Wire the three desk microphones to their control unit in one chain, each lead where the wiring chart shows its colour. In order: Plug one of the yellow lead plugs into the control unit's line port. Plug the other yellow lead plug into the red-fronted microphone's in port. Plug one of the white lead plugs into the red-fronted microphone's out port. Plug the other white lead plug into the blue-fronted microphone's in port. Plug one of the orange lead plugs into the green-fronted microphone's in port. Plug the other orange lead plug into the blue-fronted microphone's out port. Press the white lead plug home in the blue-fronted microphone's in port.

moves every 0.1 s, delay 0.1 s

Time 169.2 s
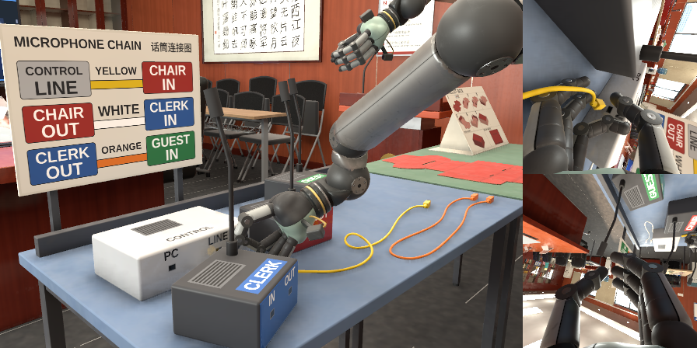C513 R548492570421560490530525408004t500488645i523510647m500510647r477510647e675450606 L487573440416547472455412486018t500509645i523463646m500473649r477520612e564487401

Lm500499500
Lm500496501
Lm500494501
Lm500494501
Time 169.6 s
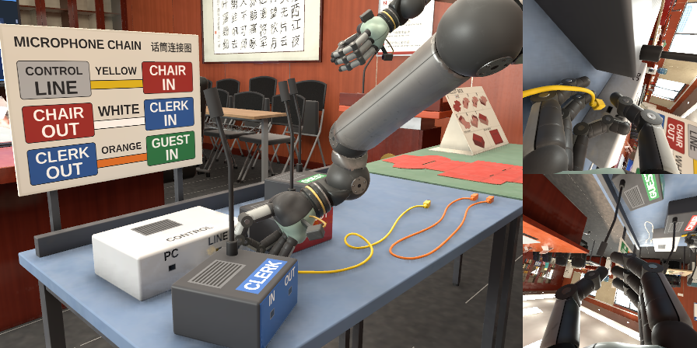C513 R548492570421560490530525408004t500488645i523510647m500510647r477510647e675450606 L487573440416547472455412486021t500509645i523463646m500471649r477520612e564487401

Lm500497501
Lm500501500
Lm500504499
hold
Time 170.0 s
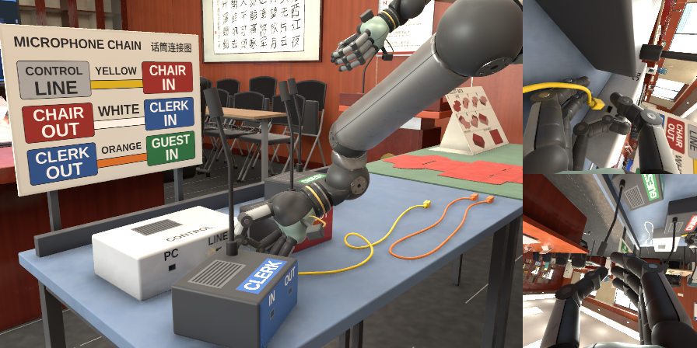C513 R548492570421560490530525408004t500488645i523510647m500510647r477510647e675450606 L487573440416547472455412486024t500509645i523463646m500467650r477520612e564487401

Lm500505499
Lm500506499
Lm500507499
Lm500505500
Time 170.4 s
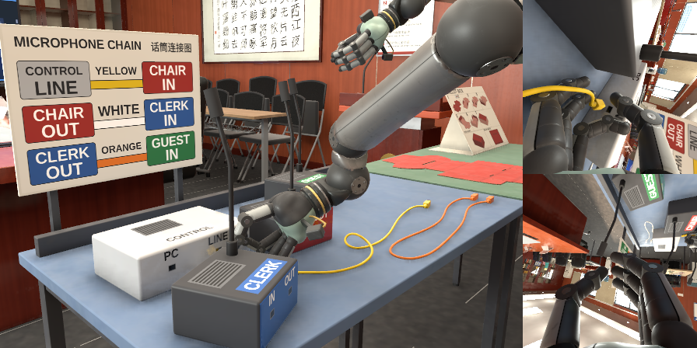C513 R548492570421560490530525408004t500488645i523510647m500510647r477510647e675450606 L487573440416547472455412486019t500509645i523463646m500472649r477520612e564487401

Lm500502501
Lm500498501
Lm500496500
hold
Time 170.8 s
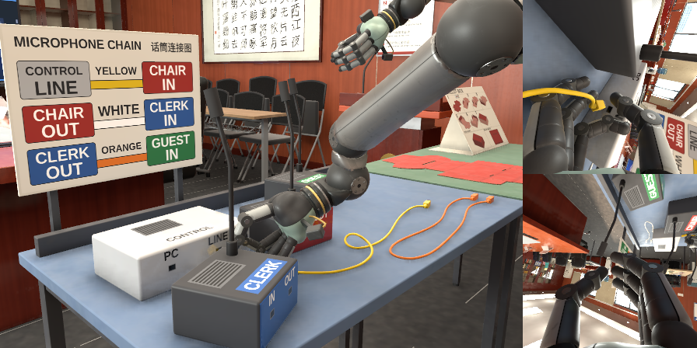C513 R548492570421560490530525408004t500488645i523510647m500510647r477510647e675450606 L487573440416547472455412486018t500509645i523463646m500474649r477520612e564487401

hold
Lm500499500
hold
hold
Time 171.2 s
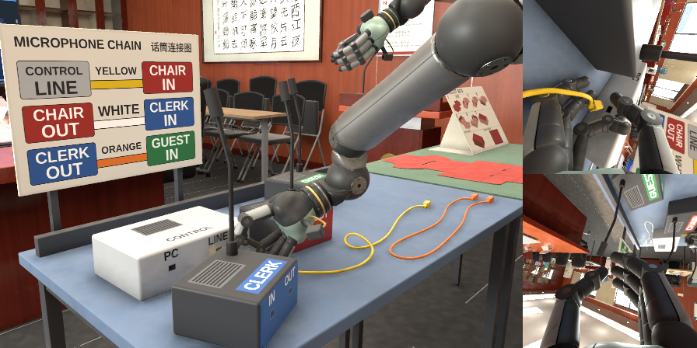C513 R548492570421560490530525408004t500488645i523510647m500510647r477510647e675450606 L487573440416547472455412486020t500509645i523463646m500471649r477520612e564487401

L508498501503498500500e500501503
L515497501505496499500
L518497501508494499500
L517498500510492498500m500499499
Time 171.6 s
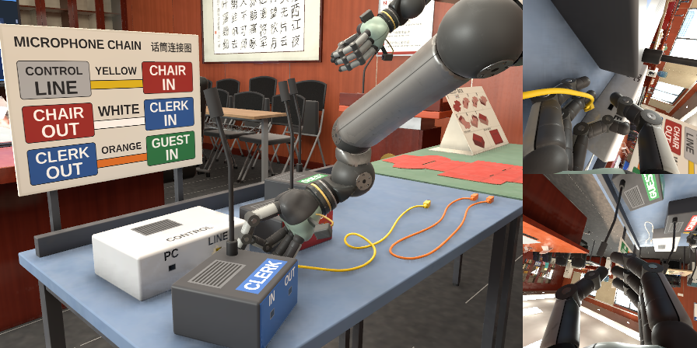C513 R548492570421560490530525408004t500488645i523510647m500510647r477510647e675450606 L491573440418550471455413479020t500509645i523463646m500471649r477520612e564488400

L515498499511491498500m500499498
L512498499511490498500m500498498
L511499499512490498500
L511500500512490498500t500499499
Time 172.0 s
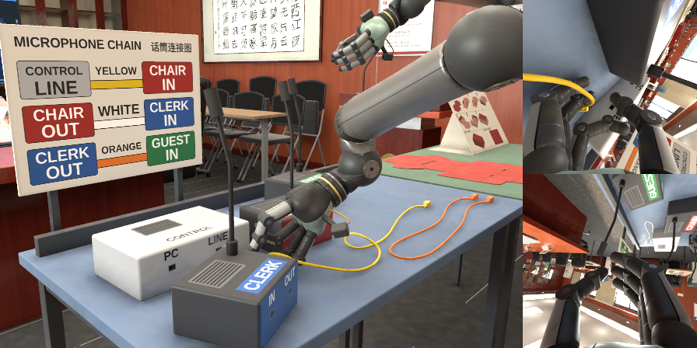C513 R548491570421560490530525408004t500488645i523510647m500510647r477510647e675450606 L496573440424557469456420459022t500509645i523463646m500470647r477520612e566492397

L510500499512490498500
L509499499512491497500t500499500
L508499498512491498500
L508500498512491498500
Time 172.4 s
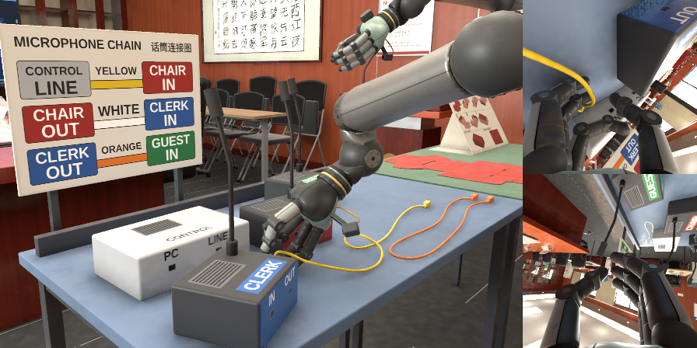C513 R548492570421560490530525408004t500488645i523510647m500510647r477510647e675450606 L500573439430565471461431439022t500508644i523463646m500469647r477520612e567493395

L507500499512490497500
L506499499512490497500
L507500499512490498500
L507501499512491498500
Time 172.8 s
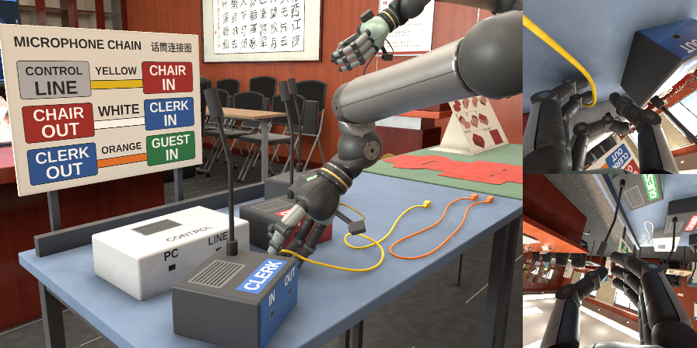C513 R548492570421560490530525408004t500488645i523510647m500510647r477510647e675450606 L503573439437573473469445422021t500508644i523463646m500469647r477520612e568494392

L507501498511492498500
L505500498509493498500
L503500499505496499500
L502499500502499500500
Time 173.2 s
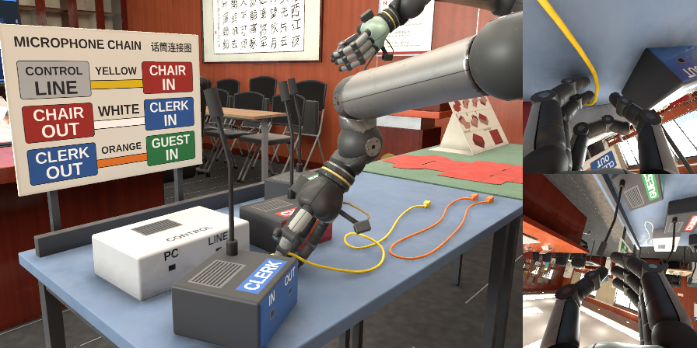C513 R548491570421560490530525408004t500488645i523510647m500510647r477510647e675450606 L505574438442579477477458412021t500508644i523463646m500469647r477520612e570494388

hold
L501499500
hold
hold
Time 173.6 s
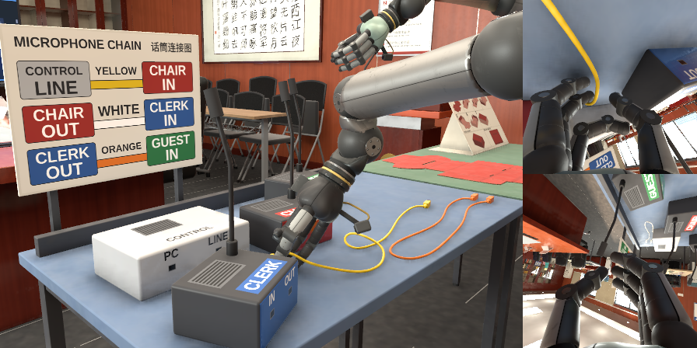C513 R548492570421560490530525408004t500488645i523510647m500510647r477510647e675450606 L505574438442579478477459412021t500508644i523463646m500469647r477520612e570494388

L504497503
L506495506
L506494507e495494508
L506495506
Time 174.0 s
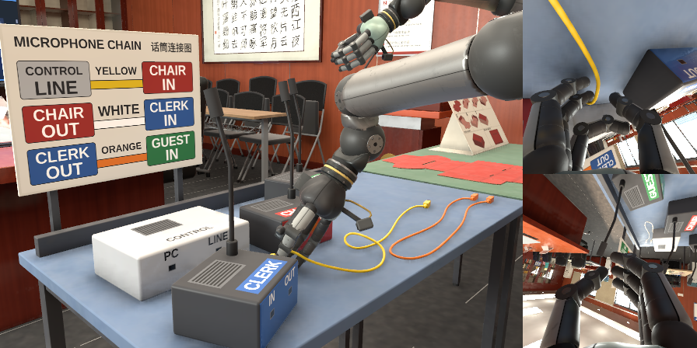C513 R548492570421560490530525408004t500488645i523510647m500510647r477510647e675450606 L507574440442579478477459412021t500508644i523463646m500469647r477520612e569494388

L504495504
hold
hold
hold
